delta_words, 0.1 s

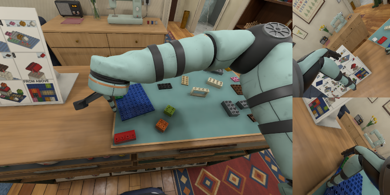R -117 312 246, 0 100 0, -46 1 89, 81, tips 13 -11 103, 18 88 105, 3 90 105. L -323 18 211, 0 100 0, 14 0 -99, 81, tips 13 10 103, 18 -89 104, 3 -90 105. Base. Head -9 32. Camera 350, 4 77 64, 100 -5 0

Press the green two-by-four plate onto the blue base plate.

R down 1t500500500i500501500m500500500 L right 0 B500500500
